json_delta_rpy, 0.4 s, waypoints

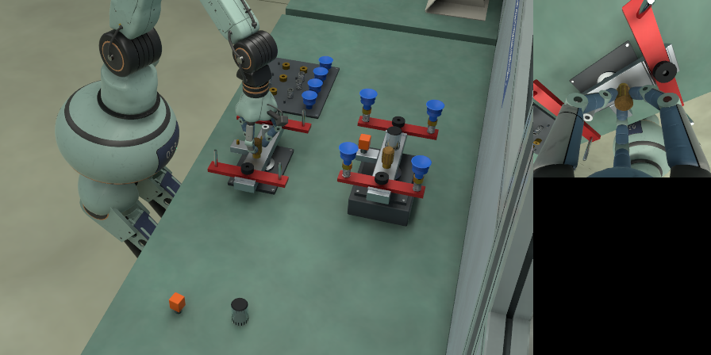R 347 -151 108, 0 0 -100, -88 -47 0, 19, tips 0 -16 146, 17 10 146, -15 9 146. Base. Camera 780 -1466 1230, -22 71 -66, 96 29 -1

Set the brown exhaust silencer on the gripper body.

{"arm": {"position": {"x": 0.7, "y": -2.3, "z": -0.1}, "rotation": {"roll": 0.1, "pitch": 0.1, "yaw": -41.3}, "grip": 0.04, "thumb": {"thumb_x": 1.0, "thumb_y": 15.9, "thumb_z": -8.9}, "index": {"index_x": -25.7, "index_y": -11.4, "index_z": -15.1}, "middle": {"middle_x": 22.0, "middle_y": -9.7, "middle_z": -12.5}}, "base": {"forward": 0.3, "left": -0.3, "turn_left": 0.0}}
